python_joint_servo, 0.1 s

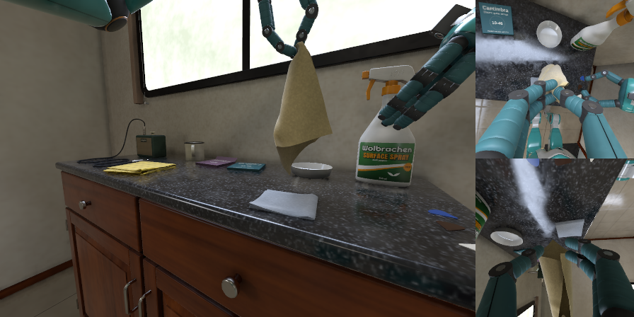R joints 100 49 -40 94 100 -82 -114, 534 8 968, -1 61 -79, -100 0 1, 32, tips 0 -25 146, 12 24 146, -12 24 146. L joints 125 72 -53 102 -78 100 -16, 521 160 1093, 31 -18 -93, 14 -96 23, 0, tips 0 5 146, 12 -4 147, -12 -4 146. Torso joints 361. Head 33 8. Camera 170 51 942, 83 54 -14, 55 -84 0
right.servo_j([1.742, 0.854, -0.703, 1.647, 1.739, -1.437, -1.993])
right.gripper.move(0.032)
right.move_thumb(0.000, -0.025, 0.146)
right.move_index(0.012, 0.024, 0.146)
right.move_middle(-0.012, 0.024, 0.146)
left.servo_j([2.187, 1.254, -0.919, 1.784, -1.363, 1.748, -0.276])
left.gripper.move(0.000)
left.move_thumb(0.000, 0.005, 0.146)
left.move_index(0.012, -0.004, 0.147)
left.move_middle(-0.012, -0.004, 0.146)
torso.move(0.361)
head.move(0.578, 0.139)

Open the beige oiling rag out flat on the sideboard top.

right.move_thumb(0.000, -0.026, 0.146)
left.move_thumb(0.000, -0.023, 0.128)
left.move_index(0.012, 0.018, 0.134)
left.move_middle(-0.012, 0.018, 0.135)
